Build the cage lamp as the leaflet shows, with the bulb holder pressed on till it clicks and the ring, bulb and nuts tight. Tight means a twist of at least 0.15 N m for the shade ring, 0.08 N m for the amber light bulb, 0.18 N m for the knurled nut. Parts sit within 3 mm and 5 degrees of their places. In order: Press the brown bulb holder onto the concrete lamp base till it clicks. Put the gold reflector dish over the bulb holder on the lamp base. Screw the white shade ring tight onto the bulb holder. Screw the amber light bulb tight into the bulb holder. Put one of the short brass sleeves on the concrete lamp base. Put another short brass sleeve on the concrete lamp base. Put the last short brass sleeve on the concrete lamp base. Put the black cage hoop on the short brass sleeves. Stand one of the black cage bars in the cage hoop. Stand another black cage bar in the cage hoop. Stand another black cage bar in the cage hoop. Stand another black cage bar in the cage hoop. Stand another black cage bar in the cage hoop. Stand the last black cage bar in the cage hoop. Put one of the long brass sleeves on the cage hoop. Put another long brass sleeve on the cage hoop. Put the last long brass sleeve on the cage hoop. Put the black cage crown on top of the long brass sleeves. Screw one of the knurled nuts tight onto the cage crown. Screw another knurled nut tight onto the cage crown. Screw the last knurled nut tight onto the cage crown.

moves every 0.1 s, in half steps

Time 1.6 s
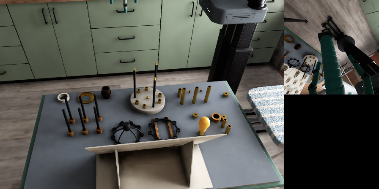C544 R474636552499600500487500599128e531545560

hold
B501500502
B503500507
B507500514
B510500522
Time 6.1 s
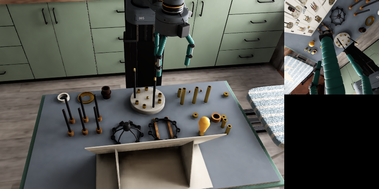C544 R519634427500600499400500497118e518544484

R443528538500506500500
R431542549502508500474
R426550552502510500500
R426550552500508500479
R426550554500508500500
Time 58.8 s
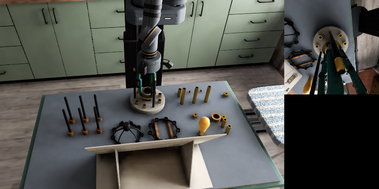C544 R504697462500600499452500588053e512569482

R498506500500610500500
R498510500500614500500
R498512500500614500500
R498514500500614500500
R500516500500614500500
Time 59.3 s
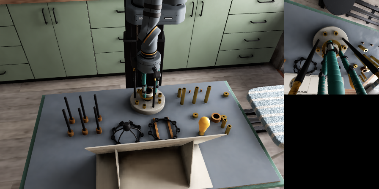C544 R504697462500600500552500585053e512569483

R500516500500610500500
R498516500500584500500
R498516500500556500500
R498516500500542500500
R498516500500540502500
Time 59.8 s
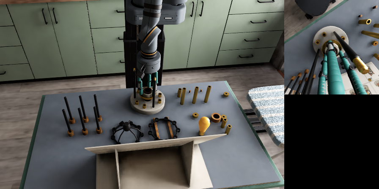C544 R504698462500600499595500531053e513570484

R498516500500542502500
R498516500500542500500
R498516500500542500500
R498516500500542500500
R498516500500544500500
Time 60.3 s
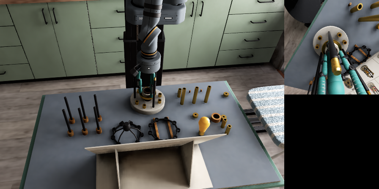C544 R504698462500600500600500499053e513570484

R498516500500540500500
R498516500500526500500
Re507516511
hold
hold
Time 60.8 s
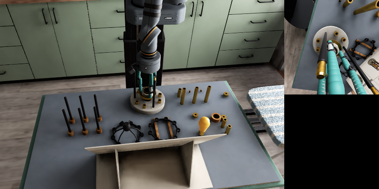C544 R504698462500600499597500477053e513570485

R498508500
R498502500500502502514
R498500500500502502506
hold
hold
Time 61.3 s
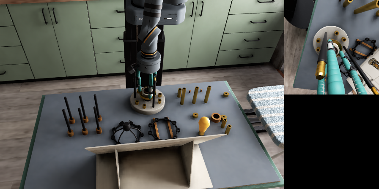C544 R504697462500600500597500476060e514570485

hold
hold
R502488500
R500470500
R500444502
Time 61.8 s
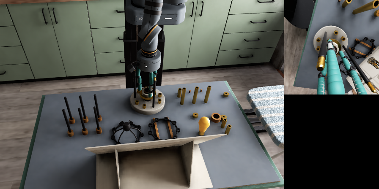C544 R504694462499600500597500476060e514568487

R500420500
R500404500e521436546
R500396500e522440550
R500392500
R502396498502494500500
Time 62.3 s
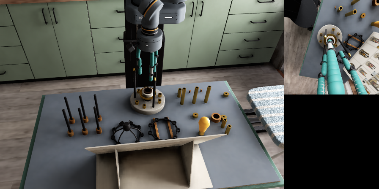C544 R504668462499600499597500476060e520551499

R512414491502476500500
R522436481502456500500
R529466475502442500500
R533490472502436500500
R534506470502432498500
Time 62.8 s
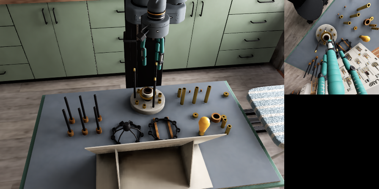C544 R510654457499600499599501517059e525545503

R534514472500432498500
R533516472500432500500
R533514472500432500500
R534516472500434498500
R534516472498434498500
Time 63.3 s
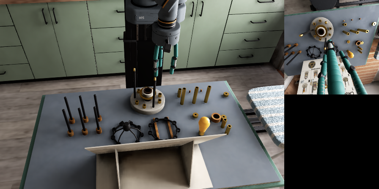C544 R520658450500600500569500573059e528548495

R533516472498434498500
R533516472500434498500
R533516472500432500500e515520478
R533516472498432500500
R535516473498434498500
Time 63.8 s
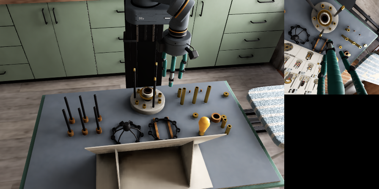C544 R528662443499600500518500598059e532553489

R534514472500434498500
R533516472500432500500
R532516470500434498500
R534516472500434498500
R533516472498434498500
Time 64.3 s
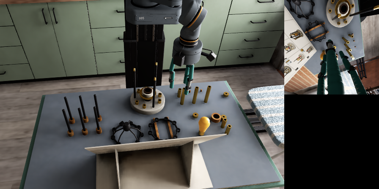C544 R538666435500600500450500587059e536557481

R533516472498432498500
R533516472500432498500
R533516472500434500500
R534516472500434500500
R534514472498432498500
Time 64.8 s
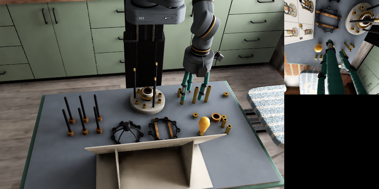C544 R547671427500600500408499540059e540563474

R533516472498432498500
R533516472500434498500
R534516472500434498500
R533518472500434498500
R533520472500434500500
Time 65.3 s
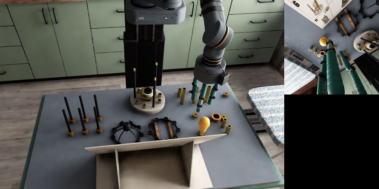C544 R556675421500600500401500483059e544569468

R531532472498438500500
R528546477498446498500
R517544486500466498500
R507532494500486498500
R500518498
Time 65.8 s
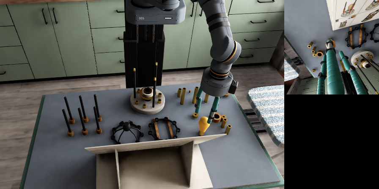C544 R563684415500600500419500441059e546579462

hold
hold
hold
hold
R500506500
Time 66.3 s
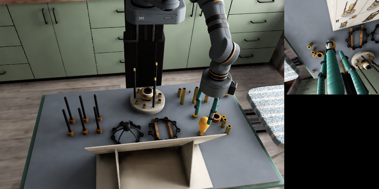C544 R562686415500600500419500441060e546579462

R502516500
R502530500
R502542498e507534496
R500548498
R500546500
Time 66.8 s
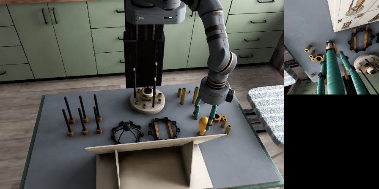C544 R563695415500600500419500441060e548586460

R500534500
R500520500
R500508500
hold
hold
R500500500500500500478
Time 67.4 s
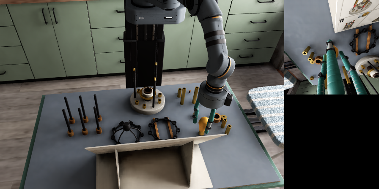C544 R563700415500600500419500441060e548590460

hold
hold
hold
hold
hold
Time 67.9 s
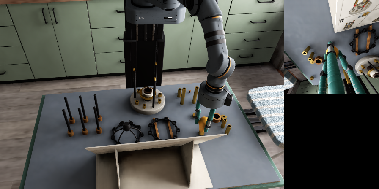C544 R563700415500600500419500441044e548590460

hold
R500500500500500500493
R500500500500500500504
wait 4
R500488500
R500472500
R500448500
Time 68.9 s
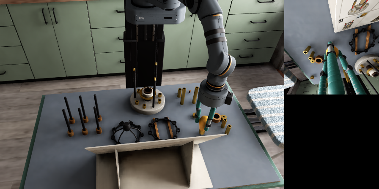C544 R563698415500600500419500441044e548588460

R500434500
R500444500
R500464502
R500484500
R500494498
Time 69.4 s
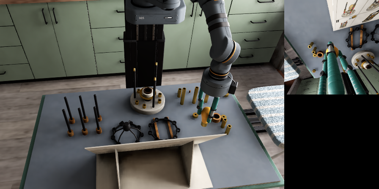C544 R563685415500600500419500441044e547579462

hold
hold
R500488500
R500470502
R497444505500496500500
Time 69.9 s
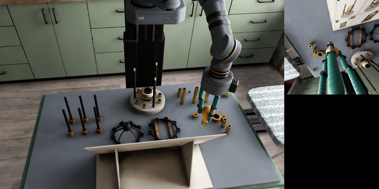C544 R563683415500600500419500441044e547577463

R490420509500492500500
R476410520500480500500
R462412531500466500500
R446426543502452502500
R436442554503440503500
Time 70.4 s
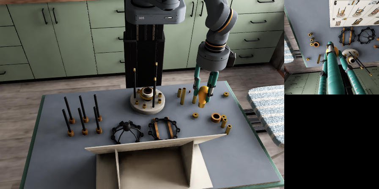C544 R555660421501600498437499423044e540559473

R431458559502434502500
R430468561504432501500
R428472562502432502500
R428474560502432502500
R428474560503434503500
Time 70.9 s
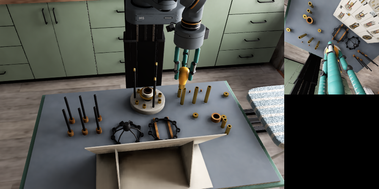C544 R536650437501600498495498400044e527543487

R428474560503434503500e465470551
R428474562502432502500
R428476562502432502500
R428484560503432503500
R429498557504434501500
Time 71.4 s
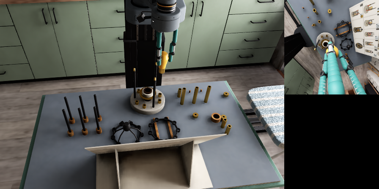C544 R518644451500600498549498413044e517536502

R438530551504440501500
R450564542502452502500
R469588526500470502500
R488598509500488500500
R498598502500496500500
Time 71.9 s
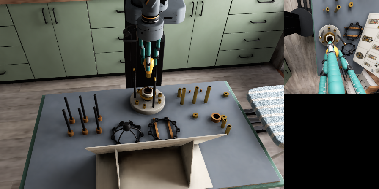C544 R504662462500600500581500442044e508538493

R500588500
R500562500
R500538500
R500516502
R500504500
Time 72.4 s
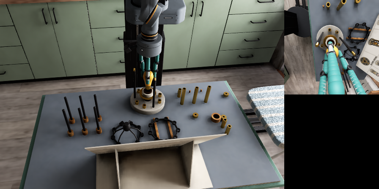C544 R504677462500600500582500442044e506546478

hold
hold
hold
R500506500
R500514500
R500520498
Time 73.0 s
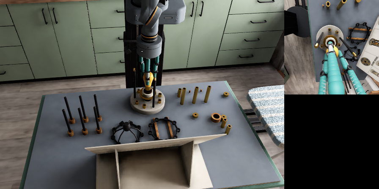C544 R504679462500600500581500442044e506547477

R500520500
R500518500
R500516502
R500510502
Re505504503
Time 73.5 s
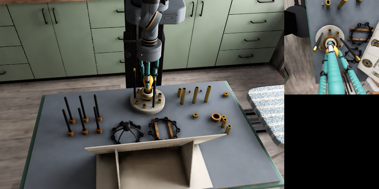C544 R504683462500600499582500442044e505551472

hold
hold
R500502500500548500500e510504510
R500502500500594500500e521510530
R500502500500612500500
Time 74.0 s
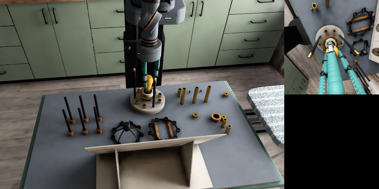C544 R504683462500600500559500419044e508552476

R500502502498618500500e514510524
R500502500500616498500
R500502500500614498500
R500502500500614500500
R500502500500614500500
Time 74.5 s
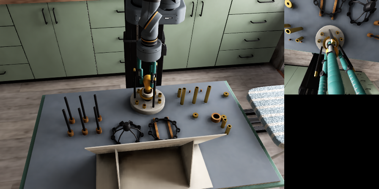C544 R504683462500600499446499416044e510553480

R500502500500612500500
R500502500500612500500
R500502498500614500500e509508512
R500502500500614500500
R500502500500612500500
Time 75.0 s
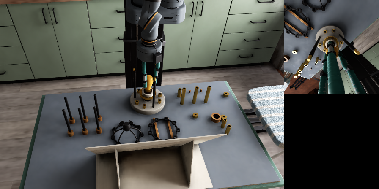C544 R504683462500600500400500496044e512555483

R500502500500612500500
R500502500500614500500
R500502500500614500500
R500502500500612500500
R500502500500612500500
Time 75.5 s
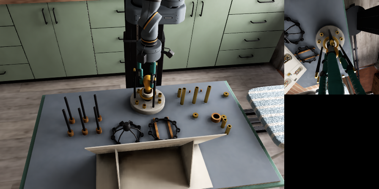C544 R504683462500600499458501591044e513555484

R500502500500614500500
R500502500500614500500
R500502500500614500500e507508511
R500502500500614500500
R500502500500612500500
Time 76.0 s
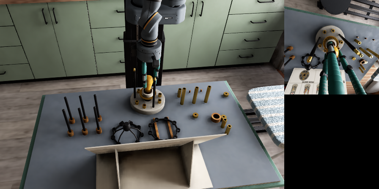C544 R504683462500600499551501586044e514557487

R500502500500612500500
R500502500502614500500
R498502500500606500500
R500502500500566500500
R500502500
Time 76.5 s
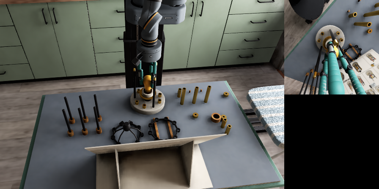C544 R504684462500600499599500511044e514557488

hold
hold
R500502500500500500514
R500502500500500500508
hold
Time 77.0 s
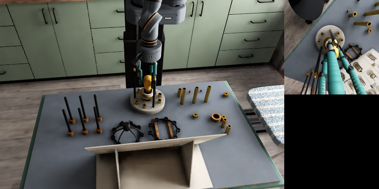C544 R504684462500600499599500510051e514558488

hold
R500500500500474500500
R500498500500430500500
R500498500500400500500
R500500500500392500500
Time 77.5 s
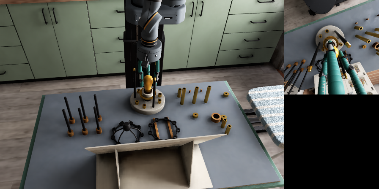C544 R504684462500600499585500552052e514557487

R500500500500392500500
R500500500500390500500e500502500
R500500500500390500500
R500500500500390500500
R500500500500390500500
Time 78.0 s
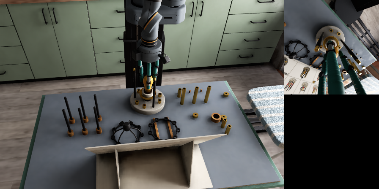C544 R504684462500600499488501599052e514556486

R500500500500392500500
R500500500500392500500
R500500500500390500500
R500500498500390500500
R500500500500392500500
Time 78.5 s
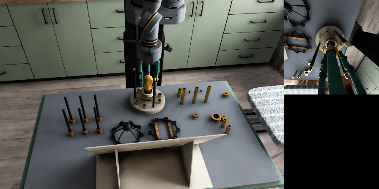C544 R504684462500600499413500550052e512555484

R500500500500392500500
R500500500500390500500
R500500500500390500500
R500500500502392500500
R500500500502392500500e496500493
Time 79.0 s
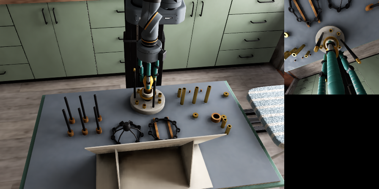C544 R504684462500600500418500443052e511554481

R500500500500390500500
R500500502500390500500
R500500500500390500500
R500502498500390500500
R500500500500392500500
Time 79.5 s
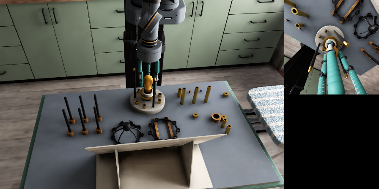C544 R504684462500600499508499400052e509553478

R500500502500392500500e497498497
R500500500500390500500
R500500500500416500486
R498500498500460500500
hold
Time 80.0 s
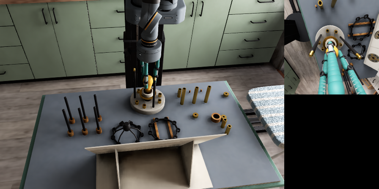C544 R504684462500600499570500429045e508553477

R500500500500500500500
hold
R500500500500500500493
R500500500500526500504
R500502500500574500500
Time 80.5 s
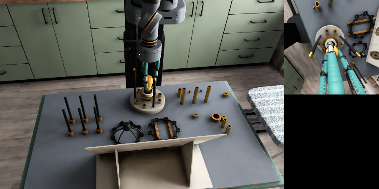C544 R504684462500600499558500419044e508553477

R500502500500606500500
R500502500500614500500
R500502500500616500500
R500502500500618500500
R500502500500616500500
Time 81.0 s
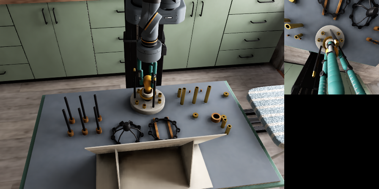C544 R504684462500600500455500411044e510554479

R500502500500616500500
R500502500500616500500
R500502500500616500500
R500502500498616500500
R500502500498616500500
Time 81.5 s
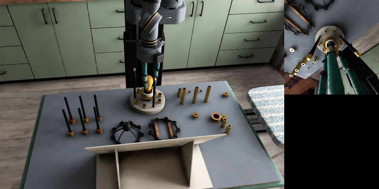C544 R504684462500600499400500499044e511555482

R500502498500616500500
R500504498500616500500
R500504500498618500500e507510513
R500502500498618500500
R500502500500616500500
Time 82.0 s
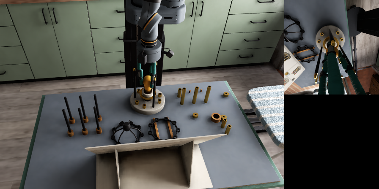C544 R504684462500600499454501589044e512556484

R500502498500616500500
R500502500500616500500
R500502500500616500500
R500502500500616500500
R498502500502616500500e504508507
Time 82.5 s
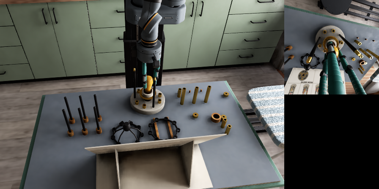C544 R504684462500600499549501587044e513557486

R498502500502616500500
R500502500500618500500
R500504500500618500500
R500504500502616500500
R500502500502590500500
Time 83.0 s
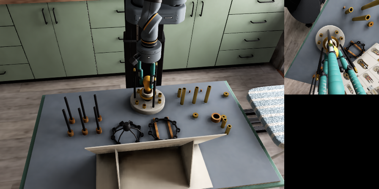C544 R504684462500600499599500487044e514558487

R500502500500544500500
hold
hold
R500502500500498500514
R500502500500498500508
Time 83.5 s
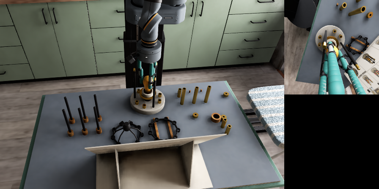C544 R504684462500600499597500477045e514558488

hold
R500500500500500500500
R500500500500492500500
R500500500500452500500
R500498500500408500500
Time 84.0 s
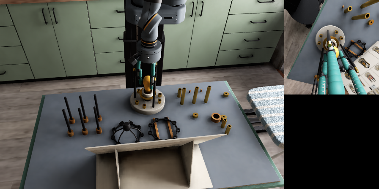C544 R504685462500600499600500492052e514558487

R500498500500386500500e500498500
R500500500500382500500
R500500500500384500500
R500500498500384500500
R500500498500384500500
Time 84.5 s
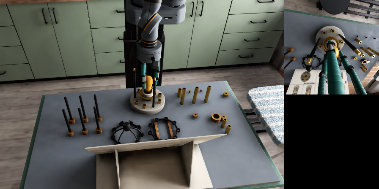C544 R504685462500600500544500590052e514557486

R500500500500384500500
R500500502500384500500
R500500500500384500500
R500500500500384500500
R500500500500384498500e493498495
